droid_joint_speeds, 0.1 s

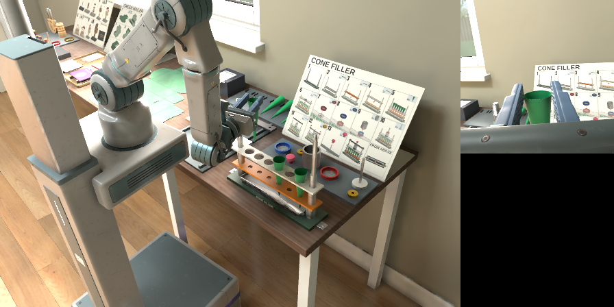R joints 88 45 4 140 -94 -96 -5, 305 -269 296, 98 14 15, 14 -99 1, 34. Torso joints 539. Base. Camera -469 -913 832, 59 57 -58, 66 -75 -7

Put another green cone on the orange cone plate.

[0.11, 0.35, -0.03, -0.02, -0.15, -0.12, -0.34, 0.72, 0.000, 0.000, 0.000, 0.00]
